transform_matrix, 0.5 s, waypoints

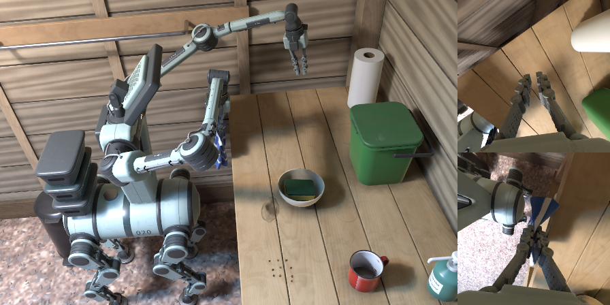R 395 5 934, -11 8 -99, 99 2 -11, 3. L 744 255 1008, 19 0 -98, 92 -34 18, 13. Camera 454 -1218 1935, -1 74 -67, 100 -4 -7
right matrix: -0.007 0.994 -0.112 0.395 0.996 0.016 0.083 0.005 0.084 -0.111 -0.990 0.934; gripper: 0.003
left matrix: 0.337 0.923 0.187 0.744 0.939 -0.343 -0.001 0.255 0.063 0.176 -0.982 1.008; gripper: 0.013

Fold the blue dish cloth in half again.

right matrix: -0.008 0.994 -0.112 0.395 0.996 0.017 0.083 0.005 0.084 -0.111 -0.990 0.934; gripper: 0.000
